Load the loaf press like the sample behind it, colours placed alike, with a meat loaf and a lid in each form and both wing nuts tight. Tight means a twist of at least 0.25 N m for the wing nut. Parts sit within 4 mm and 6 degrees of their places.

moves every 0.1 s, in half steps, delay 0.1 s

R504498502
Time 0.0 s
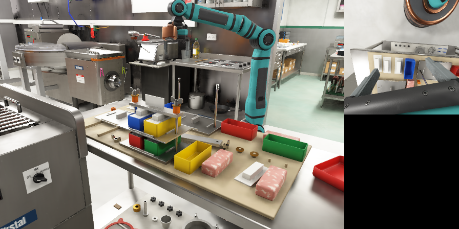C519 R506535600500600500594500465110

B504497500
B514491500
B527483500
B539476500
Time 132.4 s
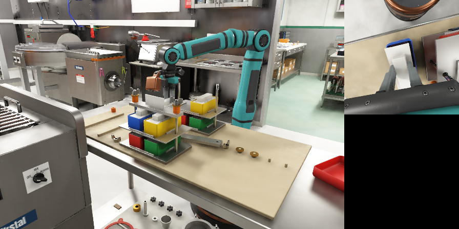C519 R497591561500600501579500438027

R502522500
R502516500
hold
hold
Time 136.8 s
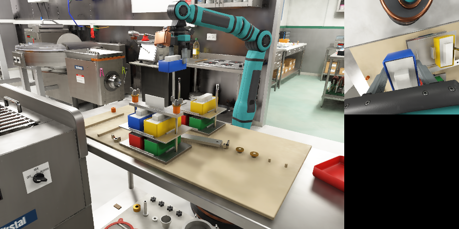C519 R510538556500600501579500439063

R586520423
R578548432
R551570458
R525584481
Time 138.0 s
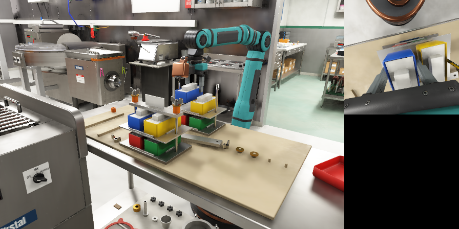C519 R526570541501600500579500439063

hold
R498500500496500504500
R496508498494498506500
R498518498494498506500
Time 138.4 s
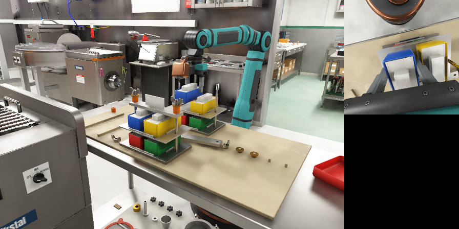C519 R526571541500600499579500439063

R502528500
R504530500496500504500
R504526500
R504514502498500502500
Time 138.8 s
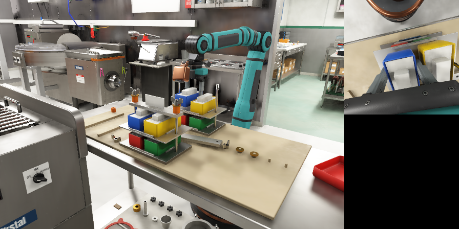C519 R526577540497600497580500440063

R506506506500500500500
R504502504504500496500
R500502502506500494500
R498502498506500496500
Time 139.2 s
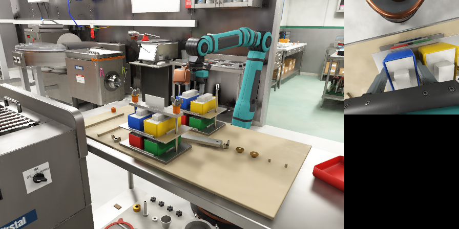C519 R526579541499600499580500440063

hold
R502496502500500500500
hold
hold
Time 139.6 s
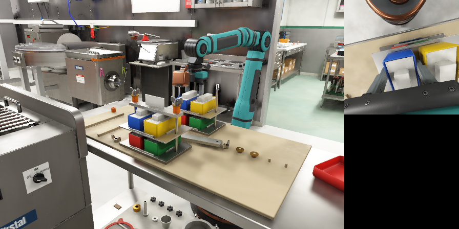C519 R526579541500600500580500440063

hold
hold
R500498502
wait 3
R502500502502500500514
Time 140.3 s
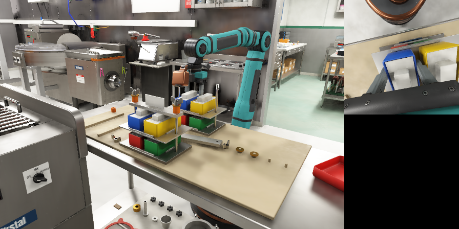C519 R526580541500600500580500440063

R502500502502500500506
hold
hold
hold
hold
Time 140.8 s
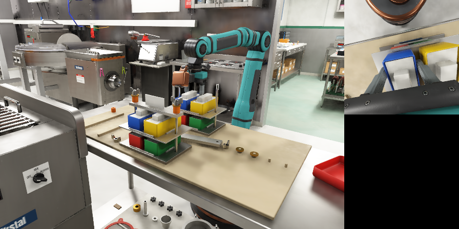C519 R526580541500600501580500440069

R502472500
R502444500
R502428500
R500428498500502500500
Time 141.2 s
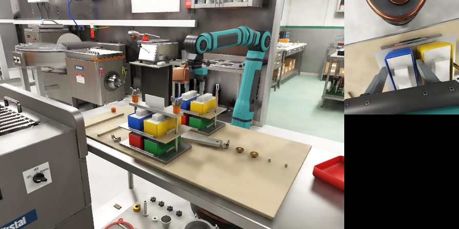C519 R526572541500600501580500440069

R503436478500514500500
R505444456500530500500
R508460438500540500500
R508476434500542500500
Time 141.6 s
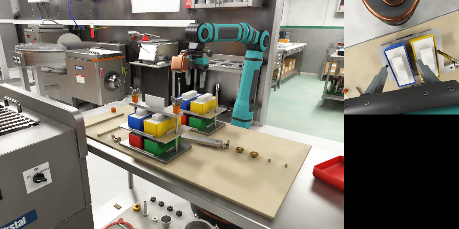C519 R527563535500600501572500431069

R508488434500542500500
R508494436498544500487
R508498436498544500500
R508498436498544500500
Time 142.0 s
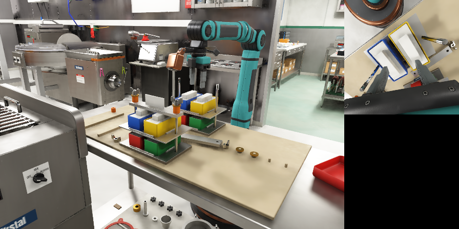C519 R528560521500600501547500412056

R508500436500542500500
R508498436500542500500
R508498436500542500500
R508496436500542500500
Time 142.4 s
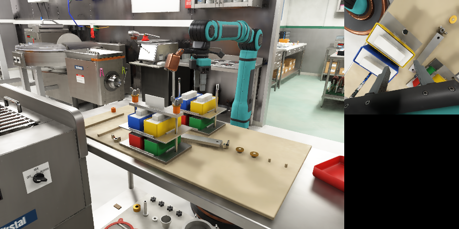C519 R529561509500600501521501402056

R508496436500544500500
R508498434498544500500
R508500434498544500500
R508508434500542500500
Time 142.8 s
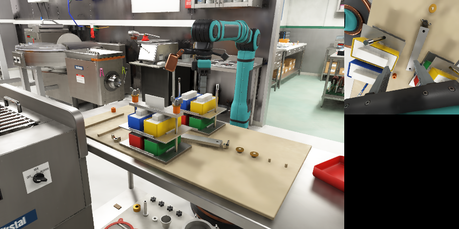C519 R530560497500600500492500400056

R508526434500542500500
R508550436500542500500
R508580440498538500500
R506602448498534500500
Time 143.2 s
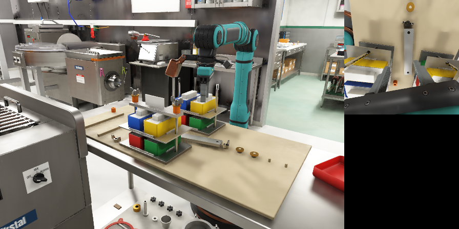C519 R532569485500600500466501406056

R505614454500530500500
R507614464500526502500
R505608476500516502500
R504594490
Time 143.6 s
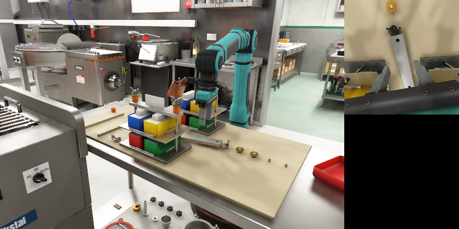C519 R532588477500600501451501413056

R502560498
R502526500498500500500
R500502502
hold
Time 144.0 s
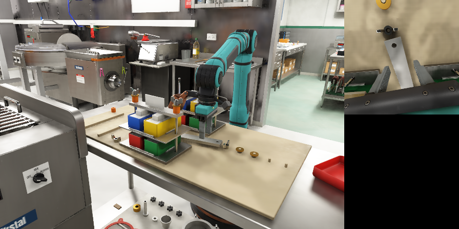C519 R533599476500600500450500414056

hold
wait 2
R502516506500496496500
R500530512500494494500
R500530510502494494500
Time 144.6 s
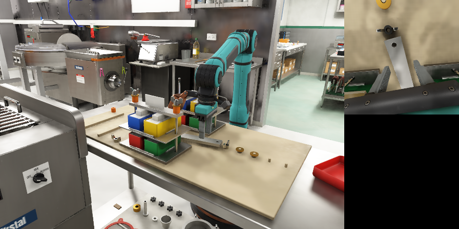C519 R533600477501600500451501413056

R500514506
hold
hold
hold
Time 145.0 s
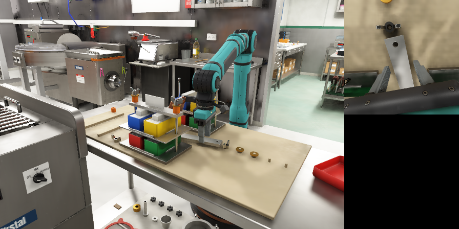C519 R532603478503600501453502412056

R500498502
hold
R500502502
R502506502
R502510500
R504510500
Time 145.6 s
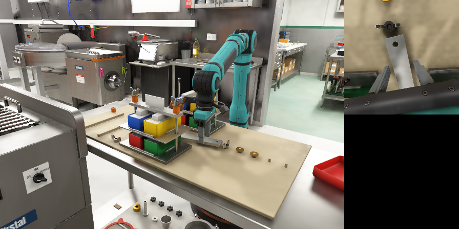C519 R532605478503600501453502412056

R504510500
R504510502
R502506502
hold
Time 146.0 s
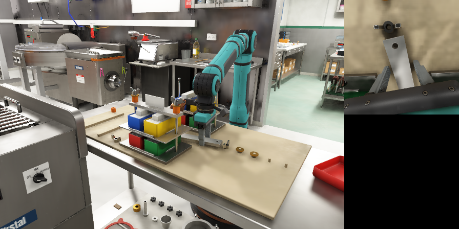C519 R533607478503600501453502412056

hold
R500498502498500500460
R502498502498500500460
R502498502500500500460
R502498500500500500490
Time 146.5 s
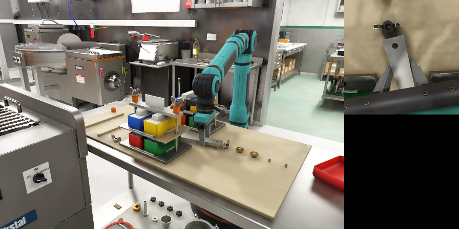C519 R533607478503600500453502412040

R500498500500500500490
R500498502500500500490
hold
R502498502
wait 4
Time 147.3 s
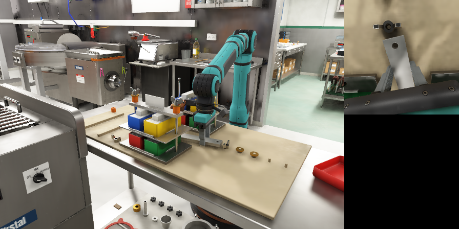C519 R533607478503600501453502412040

R500468502
R500440502
R502418504
R502412504500500502500
R504400514
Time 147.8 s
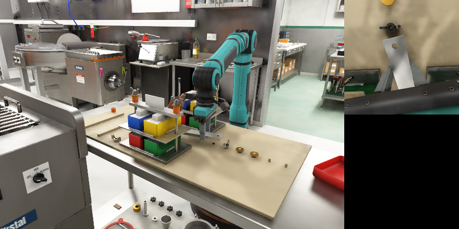C519 R533597478503600500453502412040

R507386524500502502500
R511378536500504502500
R513380540500504502500
R515386546500504502500
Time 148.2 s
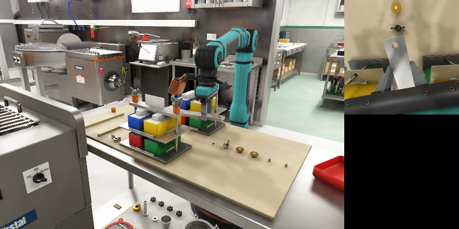C519 R534577483502600500451501413040

R516388555500504502500
R516390565502506502500
R514394572502506502500
R515410581502508502500
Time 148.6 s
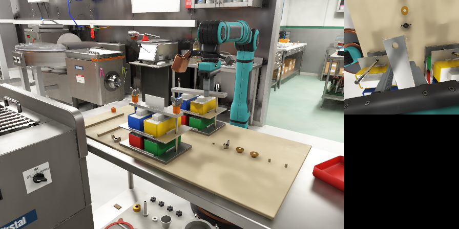C519 R537557493502600500448501415040

R519428587500508502500
R525460601500510502500
R529490611500510502500
R529522611502510502500
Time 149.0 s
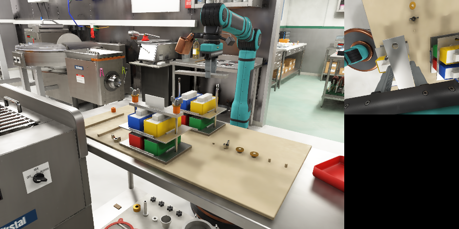C519 R540546510501600499443500418040

R523540599502510502500
R514536564
R507516530
hold
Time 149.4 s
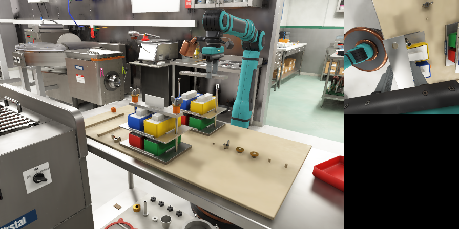C519 R544552526500600499439500421040

hold
hold
hold
hold
R482500485500500502500
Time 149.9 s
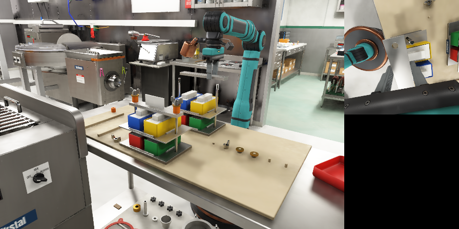C519 R544552526500600500439500421040

R465504469500500504500
R461508465
R471510475
R486506490
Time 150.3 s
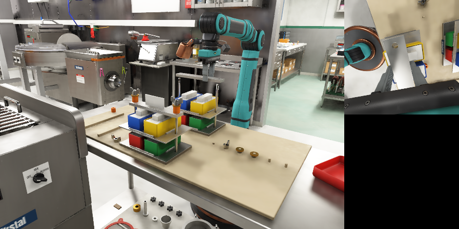C519 R538554520499600500439500421040

R496506498
R502508502
R502510502
hold
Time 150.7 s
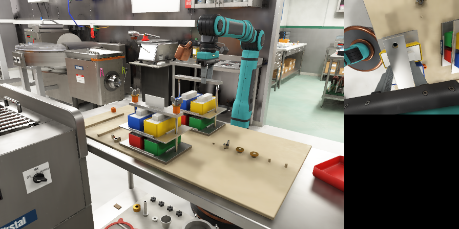C519 R537556520499600500439499421040

R500502502
hold
hold
hold
R502542500
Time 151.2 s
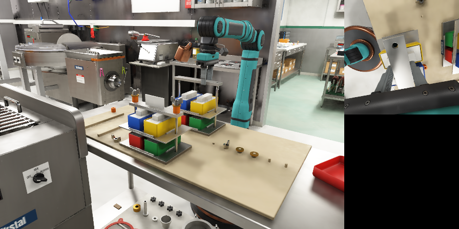C519 R537557520499600500439499421040

R502582502
R502582502
R500550502
R500516502
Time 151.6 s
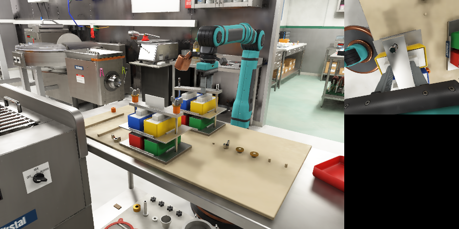C519 R537569520499600500439499421040

hold
hold
R500496502500500502500
hold
hold
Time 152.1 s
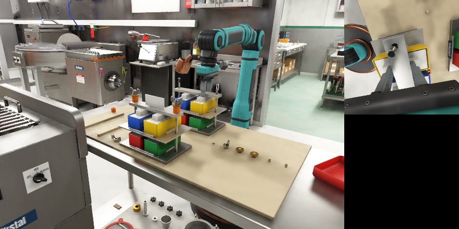C519 R537570520498600501439499421040

hold
R502498502500500500514
R502498502500500500512
hold
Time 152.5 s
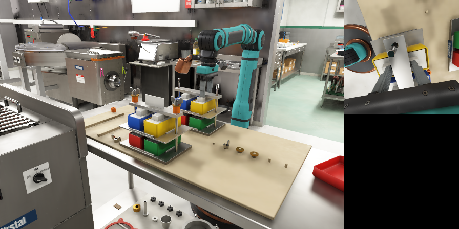C519 R537570520498600501439499421052

hold
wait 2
R500472500498500498500
R494448500498498498500
R468434495498492498500
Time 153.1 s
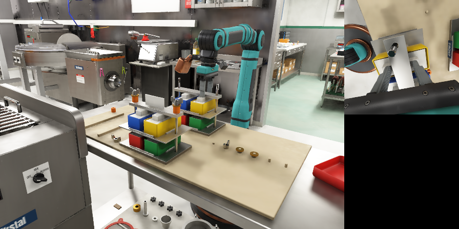C519 R537567519498600500439499421052

R438442492500486500500
R410460487500482500500
R396476485502478498500
R392492485506476496500
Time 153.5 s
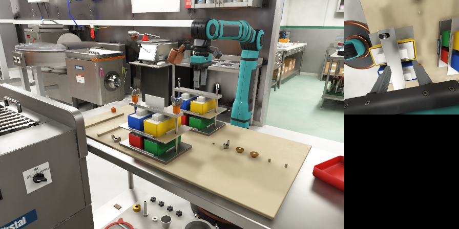C519 R525558517499600500446499416052

R392506487512476492481
R396520489516476493500
R398534489518478493500
R406548491518480493500
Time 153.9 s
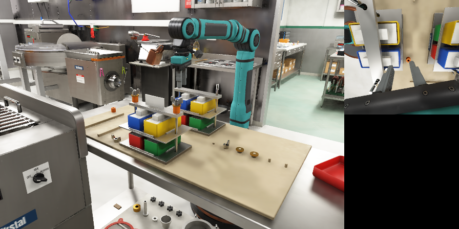C519 R507559515503600506459507409033

R416562493518482495500
R450578504512488496500
R484592513
R507598522
